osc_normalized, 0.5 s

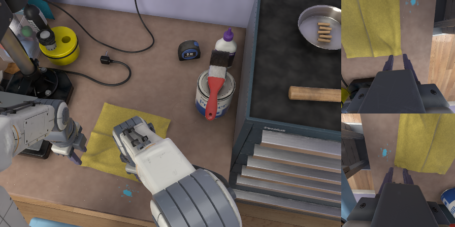R 530 31 65, 0 0 -100, 100 -5 0, 27. L 545 212 65, 0 -1 -100, -100 6 0, 27. Camera 294 -100 924, 44 10 -89, 19 -98 -1

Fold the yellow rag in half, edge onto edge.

[-0.010, 0.024, -0.208, 0.010, 0.006, -0.031, 0.32, 0.001, 0.010, -0.204, -0.001, 0.003, -0.028, 0.33]
